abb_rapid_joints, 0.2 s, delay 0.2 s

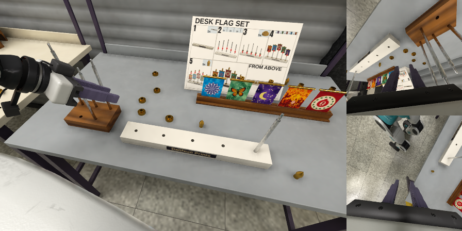R joints 134 80 -98 121 -63 115 -73, 300 -361 268, 0 1 -100, 87 50 0, 38. L joints 86 114 -84 141 84 -46 12, 393 358 171, 68 -22 -70, 31 95 0, 36. Torso joints 276. Base. Head 25 48. Camera 141 34 484, 61 28 -74, 42 -91 0
T_ROB_R: MoveAbsJ [134.4,80.3,-98.5,121.2,-63.4,115.4,-73.2], vmax, fine, tool0;
T_ROB_R: g_MoveTo 38.4;
T_ROB_L: MoveAbsJ [86.2,114.1,-84.1,140.8,84.3,-45.7,11.9], vmax, fine, tool0;
T_ROB_L: g_MoveTo 36.0;
Set_torso [276.5];
Set_base [0.0,0.0,0.0];
Set_head [25.0,47.9];

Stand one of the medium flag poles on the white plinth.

T_ROB_R: MoveAbsJ [134.4,80.2,-98.5,121.1,-63.5,115.4,-73.2], vmax, fine, tool0;
T_ROB_L: MoveAbsJ [86.3,131.2,-89.2,141.3,91.0,-41.8,-1.7], vmax, fine, tool0;
Set_head [24.8,47.8];
